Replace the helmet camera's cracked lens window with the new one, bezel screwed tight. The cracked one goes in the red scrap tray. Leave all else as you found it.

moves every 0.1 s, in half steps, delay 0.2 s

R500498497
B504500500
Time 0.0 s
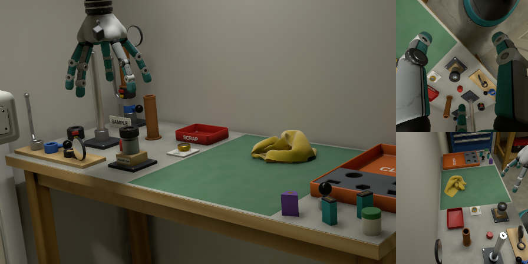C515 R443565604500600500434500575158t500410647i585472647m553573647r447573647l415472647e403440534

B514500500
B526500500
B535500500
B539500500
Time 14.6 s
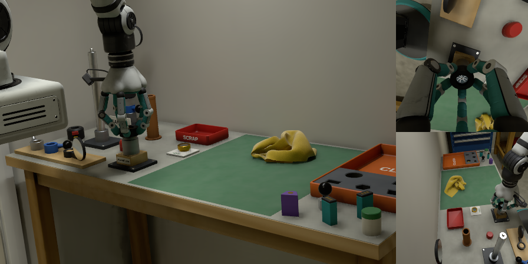C515 R448597627500600500595500532040t500472646i527492646m516523646r484523647l474492646e424453570

R498496496500390500500
R498496496500390500500
R498498496500392500500
R498496496500392500500
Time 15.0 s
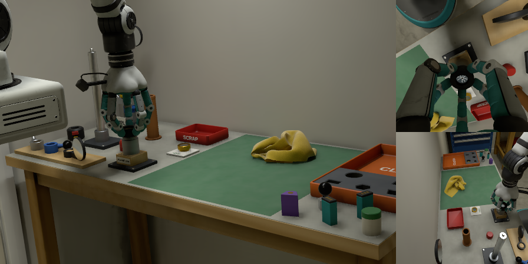C515 R448597627500600500543500590040t500472646i527492646m516523646r484523647l474492646e424453570

R498496496500392500500
R498498496500392500500i485502494m492487493r511487492
R498496496500392500500
R500496494500390500500
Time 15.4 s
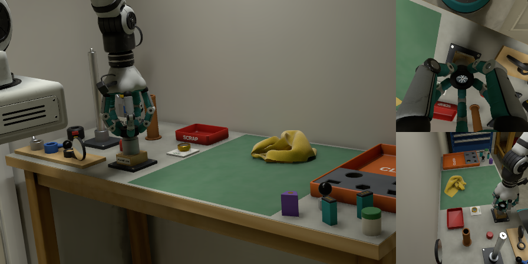C515 R448597627500600501466499594040t500472647i527492646m516523646r484522647l474492646e424453570

R500496494500390500500
R500496494501392498500
R500496494501392498500
R500496494500392500500t500507497i490501496m495492496r508492495l508503496
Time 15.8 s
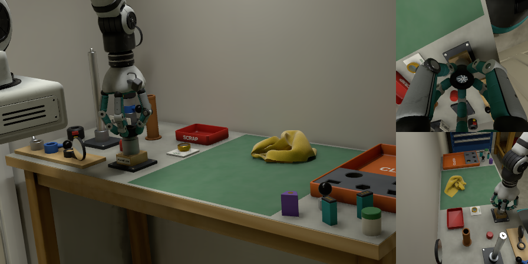C515 R448597627500600500409499541040t500472647i527492646m516523646r484522647l474492646e424453570

R500498494498392499500t500502499i498500499m499498499r502498499l502501499
R501498496500392500500t500499500i501500500m500501500r500501500l499500500
R501498496500390500500m501501500
R501498496500398500500t500499500i501500500r500501500
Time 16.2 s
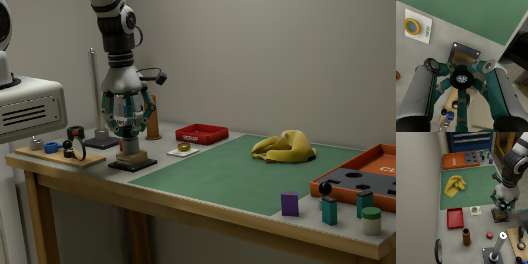C515 R448597627500600500407500463042t500471647i528492646m516523646r483523647l473491646e424453570

R500498497501436498500i501499500m501500500r500501500l499500500
R500498497500476500500t500496500i503498500m502503500r499503500l497500500
R498498496500496500500t500493500i507497500m505506500r495507499l492498500
R500498497r496506499l492498500
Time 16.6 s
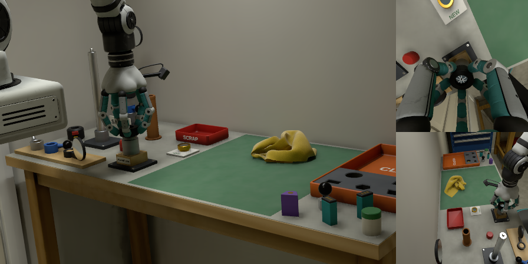C515 R448597627500600500443500418045t500469647i529492646m517524646r482524647l471490646e424453570

Rl495498500
R500498497500516500500i502499500
R500498497500558500500
R500498497500592500500
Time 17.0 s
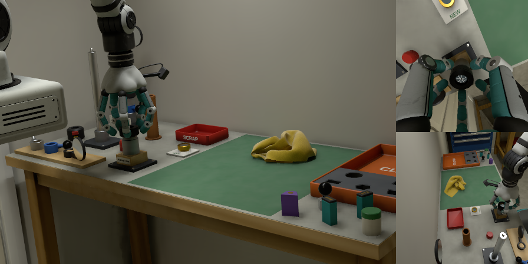C515 R448597627500600500442500419059t500462647i535489646m521530646r478530646l464488646e424453570

R500498497500606500500
R500498497500608500500
R500498497500608500500
R500498497500608500500
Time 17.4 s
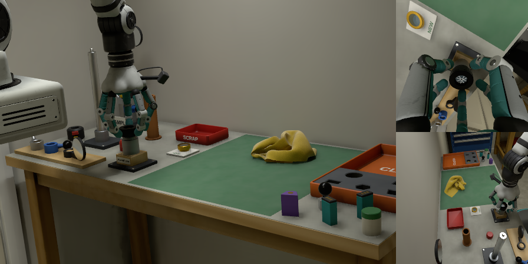C515 R448597627500600500404500471059t500462647i536489646m522530646r478531646l464488646e424453570

R500498497500608500500
R500498497500608500500
R500498497500608500500
R500498497500608500500
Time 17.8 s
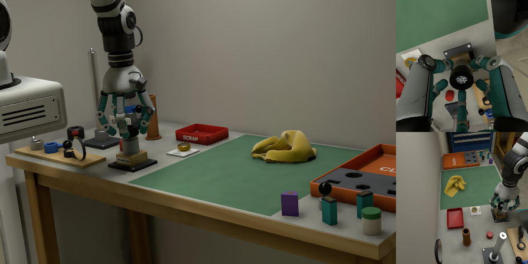C515 R448597627500600500412500548059t500462647i536489646m522530646r478531646l464488646e424453570

R498498499500608500500
R500498500502610501500
R501498498502610501500
R501498496500608500500
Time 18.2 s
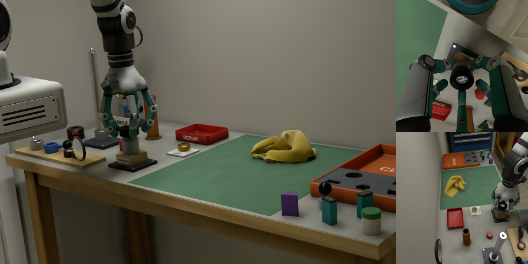C515 R448597627500600500473500596059t500462647i536489646m522530646r478531646l464488646e424453570

R500498497500608500500
R500498497500608500500
R500498497500608500500
R500498497500608500500
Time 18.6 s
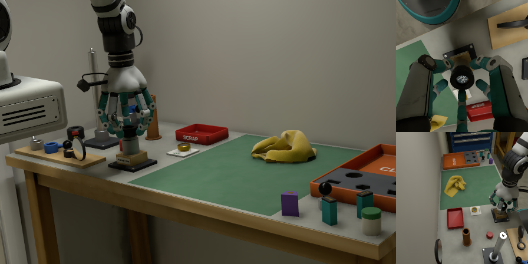C515 R448597627500600500551500586059t500462647i536489646m522530646r478531646l464488646e424453570

R500498497500608500500
R500498497500608500500
R500498497502608501500
R500498497502608501500
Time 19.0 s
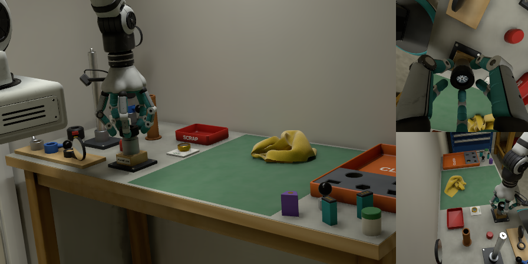C515 R448597627500600500597500524059t500462647i536489646m522530646r478531646l464488646e424453570

R500498497500608500500
R500498497500608500500
R500498497500608500500
R500498497500608500500
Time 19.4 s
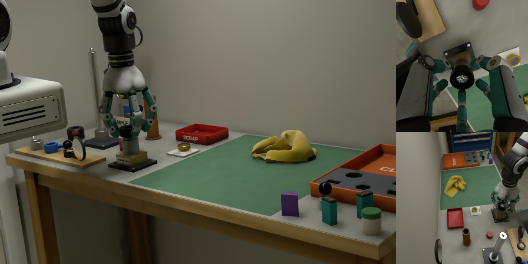C515 R448597627500600500585500447059t500462647i536489646m522530646r478531646l464488646e424453570

R500498497500608500500t500502500i499500500m499499500r500499500l501501500
R500498497500608500500t500506500i495501500m497496500r502496500l505502500
R500498497500604500500t500509500i492502500m495493500r505493500l508503500
R500498497500568500500t500506500i490503500m494492500r506492500l510503500
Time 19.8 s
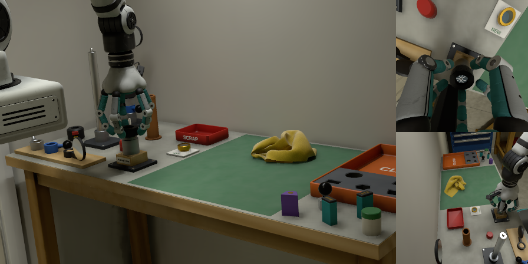C515 R448597627500600500522500402058t500463647i535489646m521530646r478530646l464488646e424453570

R500498497500526500500t500506500i495502500m497496500r503497500l505501500
Rt500501500i495502500m497496500r503496500l505501500
Rt500503499i497501499m498497499r502498499l503501499
R498498496500496500500t500507497i491503496m495492496r505493497l509503496
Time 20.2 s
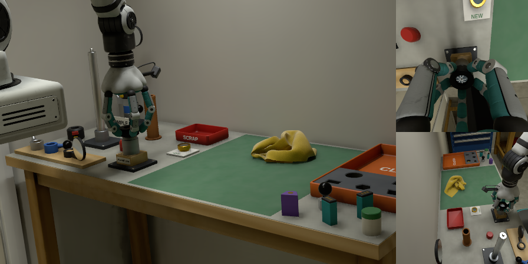C515 R448597627500600500481500402043t500470647i528491647m517524647r483524647l472491647e424453570

R500498497501460498500t500512495i486505493m492488493r508488494l514505493
R500498497501418498500t500512494i484505492m491487492r509488493l515505492
R500496497500396500500i485504493m492488493l514505493
R500496497500392500500t500511495
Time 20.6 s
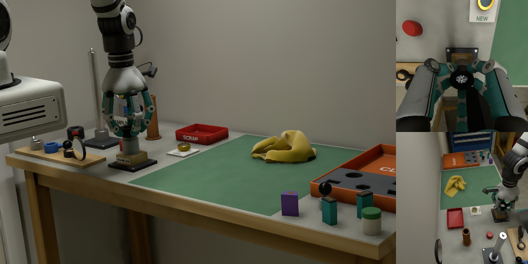C515 R448597627500600500501500400040t500471647i527492646m516522646r483522646l473491646e424453570

R500496497500392500500
R500496497500392500500
R500496497500392500500
R500496497500392500500
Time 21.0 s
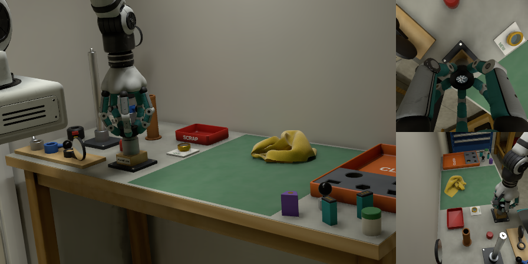C515 R448597627500600500572500430040t500472646i527492646m516522646r483522646l474491646e424453570

R498496496500392500500
R498496496500392500500
R498496496500392500500
R498496496500390500500
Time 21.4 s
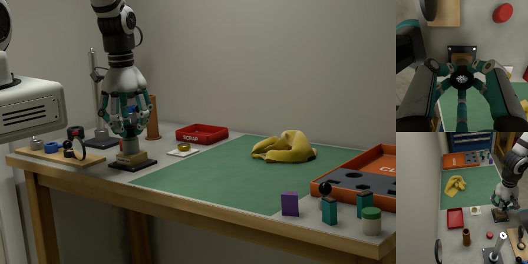C515 R448597627500600500600500503040t500472646i527492646m516523646r484523646l474492646e424453570

R498496496500390500500i484503493
R498496496500392500500
R500496497500392500500
R500496497500392500500
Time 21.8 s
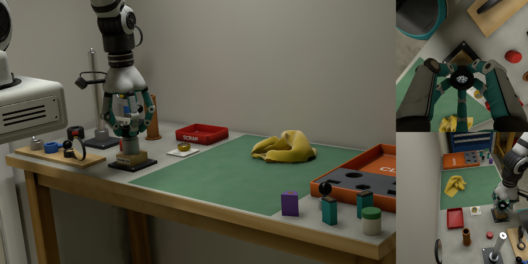C515 R448597627500600500568500574040t500472646i527492646m516523646r483523646l474492646e424453570

R498496496500392500500
R498496496500392500500
R498496496500392500500
R500496497500390500500
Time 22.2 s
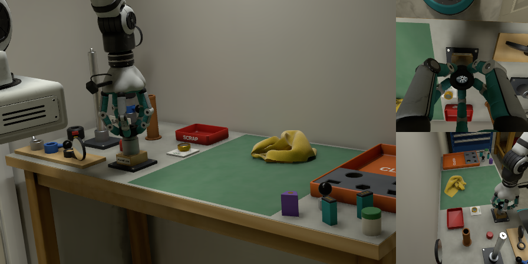C515 R448597627500600501495499600040t500472646i527492646m516523646r483523646l474492646e424453570

R500496497500390500500
R500496494501392498500
R500496494501392498500t500510496i484502493r510489494l513505494
R500496497500392500500
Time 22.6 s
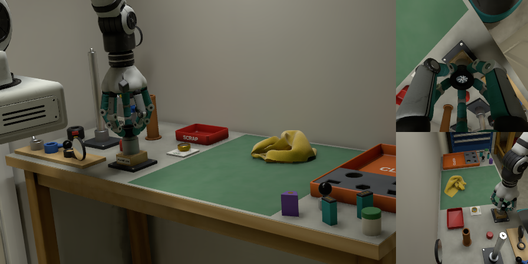C515 R448597627500600500425499566040t500472646i527492646m516523646r483523646l474492646e424453570

R500496497500392500500t500509496i486501493m493488494r509490494l512505494
R500496497501392498500t500504499i494501498m497495498r504495498l506502498
R498496496501390498500t500500499i500501500m500501500r499500500l500499500
R500496497500390500500t500499500i501500500l499500500
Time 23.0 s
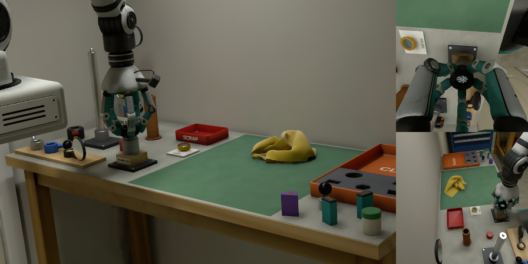C515 R448597627500600500400500493040t500472646i527491646m516522646r483523646l473492646e424453570

R500498497500392500500m500501500r499501500
R500498497500416500500t500500499m501501500r500501500l499501500
R500498497500458500500t500498500i501499500m501501500r499502500l498500500
R500498497t500494500i506497500m504504500r497505500l494499500
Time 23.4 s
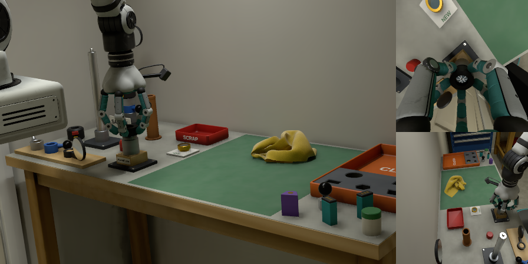C515 R448597627500600500435500424044t500470647i529492647m516524646r482524646l472491646e424453570

Rt500493500i509496500m505505500r497506500l492498500
Rt500495500i507497500m504505500r497505500l494498500
Ri503499500
R500498497501526498500m501502500
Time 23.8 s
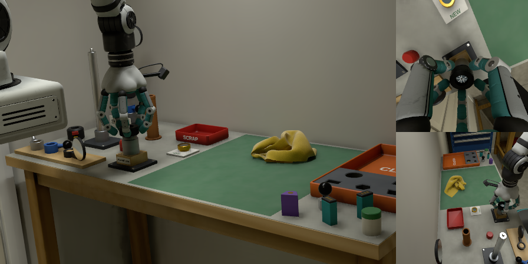C515 R448597627500600500443500418055t500464646i535489647m520528646r479528646l466489647e424453570

R500498497500566500500m501501500
R500496497500594500500
R500498497500604500500
R500498497500604500500
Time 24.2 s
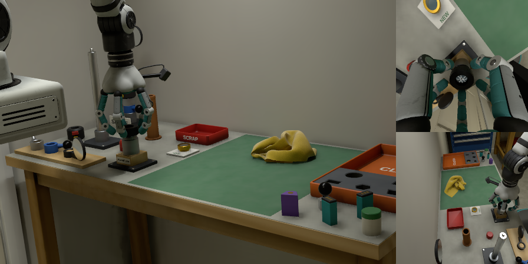C515 R448597627500600500420500440059t500463646i536488647m522530646r478530646l464489647e424453570

R500498497500604500500
R500498497500604500500
R500498497500604500500
R500498497500604500500
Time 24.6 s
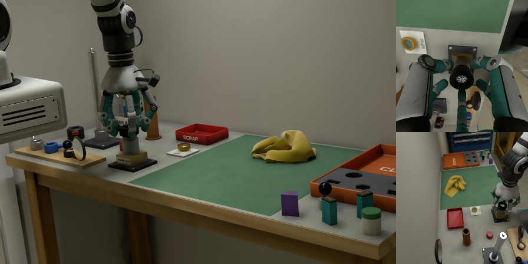C515 R448597627500600500401500512059t500463646i536488647m522531646r478530646l464488647e424453570

R500498497500604500500
R500498497502604501500
R500498497502602501500
R500498497500602500500
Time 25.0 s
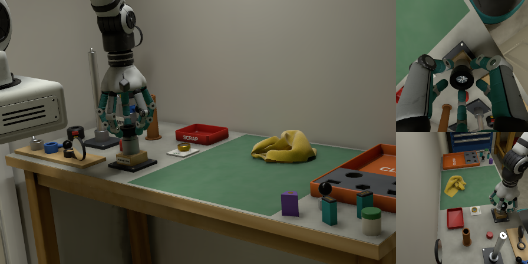C515 R448597627500600500437500578059t500463646i536488647m522531646r478530646l464488647e424453570

R500498497500604500500
R500498497500604500500
R500498497500604500500
R500498497500604500500t500503500i496501500m498497500r502497500l504501500
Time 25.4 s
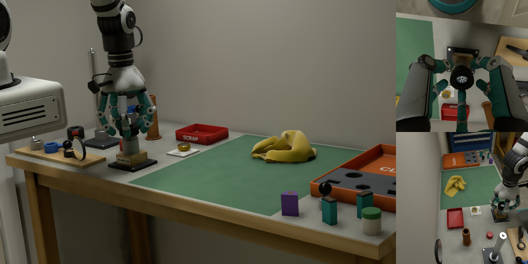C515 R448597627500600500508500600059t500463646i536488647m522531646r478530646l464488647e424453569

R500498497502604501500t500507500i493502500m496494500r504494500l507502500
R500498497502576501500t500510500i490503500m494492500r506492500l510503500
R500498497500536500500t500501500i498501500m499499500r501499500l502501500
Rt500504499i493502498m496494498r504494498l507502498
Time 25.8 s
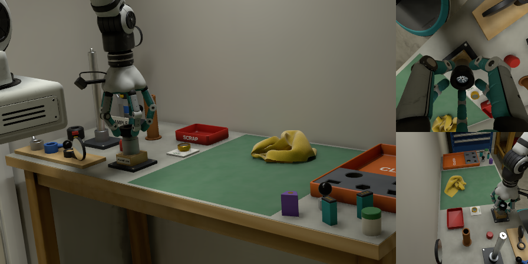C515 R448597627500600500573500568051t500467646i532490647m520527647r480527647l468490647e424453569

Rt500507497i489504495m493490495r507490495l511504495
Rt500512495i484505493m490486493r510487493l516505493
R501498496500496500500
R500498497500466500500
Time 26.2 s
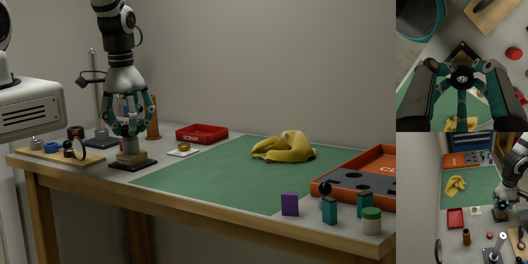C515 R448597627500600500579500562041t500472646i527491646m518524646r483523646l473491646e424453570

R500496497500426500500t500508497l513504494
R500496497500402500500
R500496497500396500500
R500496497500396500500
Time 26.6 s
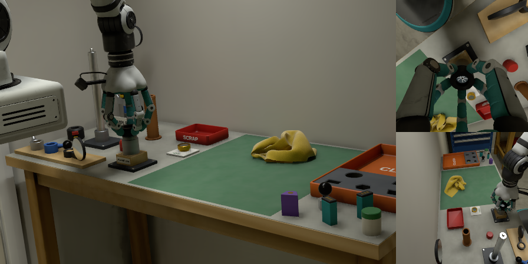C515 R448597627500600500552500585041t500472645i526491646m517523646r483522645l474491646e424453570

R498494496500396500500
R498494496500396500500
R500494497500396500500
R498494496501396498500
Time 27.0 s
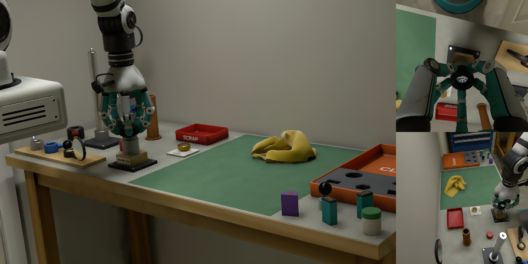C515 R448597627500600500479500598041t500472646i526491646m517523646r483522646l473491646e424453570

R498494496501396498500
R498494496500396500500
R500494497500396500500
R500496497500396500500
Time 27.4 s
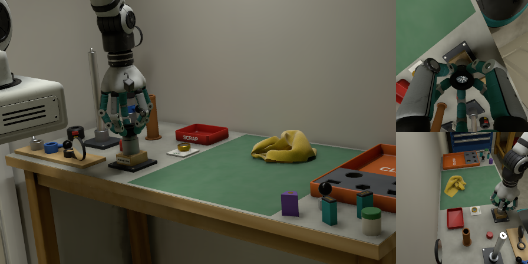C515 R448597627500600500417500556040t500472646i526491646m517523646r483522645l473491646e424453569

R500496497500396500500
R500498497500396500500
R500498497500396500500
R500496497500396500500
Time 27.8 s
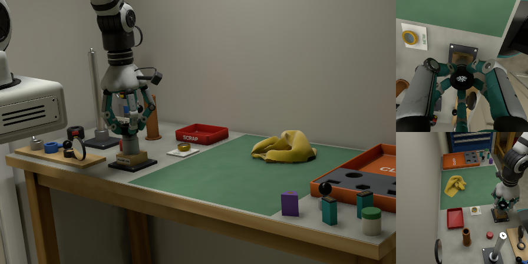C515 R448596627500600500402500483040t500472646i526491646m517523646r483522645l473491646e424453569

R500496497500400500500
R500496497501432498500
R501498498501470498500
hold
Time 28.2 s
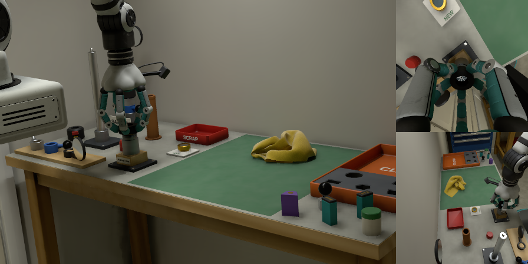C515 R448596627500600500438500422040t500472646i526491646m517523646r483522645l473491646e424453569

R500498497
hold
R500492497
R500484497
R501474496502502501500
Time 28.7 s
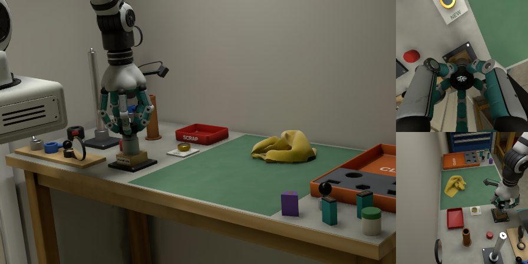C515 R448596627500600500443500418040t500472646i526491646m517523646r483522645l473491646e424452569

R505470494502504501500
R521474481500510500500
R537480466499514502500
R556498450499516502500t500509496i488505494m491489494r510490494l514505493
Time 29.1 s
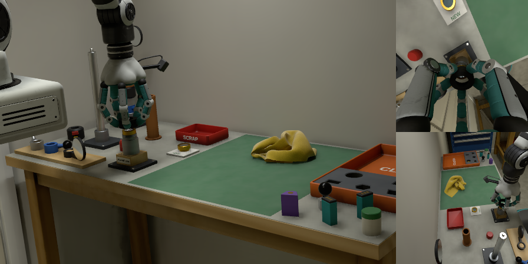C515 R449592627500600501442501418040t500472646i526491646m517523646r483522645l473491646e423450566

R569518444500518500500
R572538443500518500500
R567552447498518499500
R558566455498516499500
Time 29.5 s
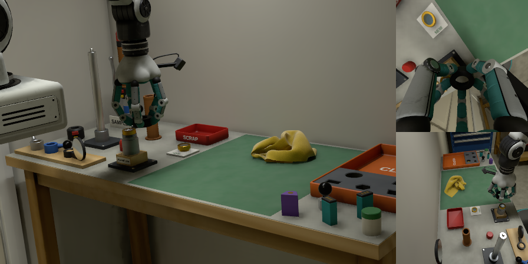C515 R460591618499600500433500426040t500472646i526491646m517523646r483523645l473492646e428449562

R545572463501514498500
R529570475501510498500
R516560487501508498500t500507497i489505495m492490495r508491495l512504495
R505546494t500503499i495502498m497496498r503496498l505502498
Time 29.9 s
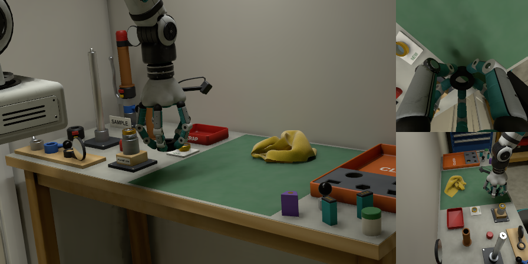C515 R473605609499600500425499434040t500472646i526491646m517523646r483523645l473492645e439456565

R501530496t500499500i500499500m500501500r500501500l499500500
R501514496i501500500
Rt500499500i501500500m500501500r500501500
Rt500499500l500499500
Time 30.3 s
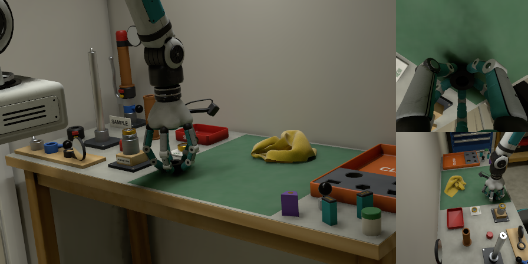C515 R475616608499600500422500437042t500472646i527491646m518524646r483523646l473492646e444463569

Rt500498500i502499500m501501500r499501500l498499500
Rt500494500i507498500m504505500r496505500l494498500
Rt500499500i502499500m501501500r499501500l498499500
R498486499t500498500i503499500m501502500r498502500l498499500
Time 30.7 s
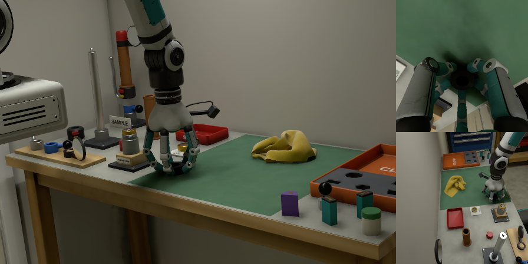C515 R475616607500600501422500437045t500470646i528491646m518525646r482525646l471491646e445463569

R498468499t500499500
R496444502t500498501r499501501l499500501
R490426505
R472418518
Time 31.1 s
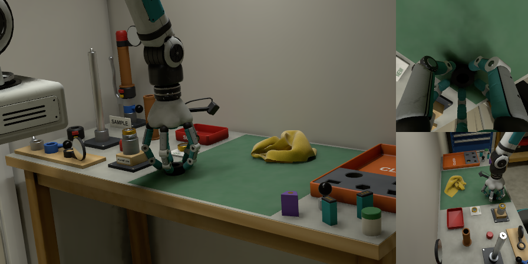C515 R475613608500600501422500437052t500467646i532489646m520528646r480527646l468490646e443461568

R451418532
R435430545
R426446552
R426466555
